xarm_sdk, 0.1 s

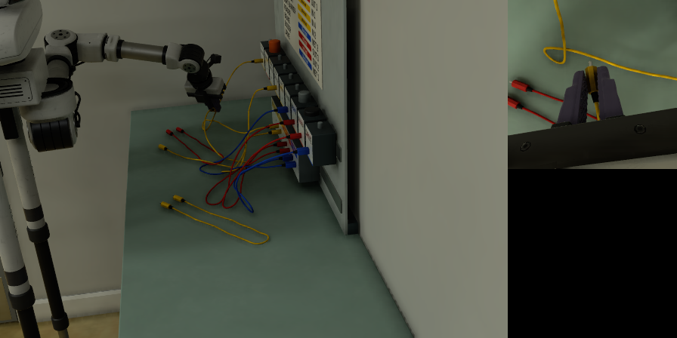R 660 395 105, 26 45 -85, 87 -50 0, 13. Base. Camera 531 -1659 871, 10 90 -43, 99 -14 -6
arm.set_servo_cartesian([660.1, 394.9, 105.4, -179.9, -31.6, 60.0])
arm.set_gripper_position(98)
base.move(0.0, 0.0, 0.0)

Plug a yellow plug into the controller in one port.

arm.set_servo_cartesian([697.7, 389.0, 107.8, -180.2, -36.6, 38.1])
arm.set_gripper_position(0)
base.move(0.0, 0.1, 0.0)
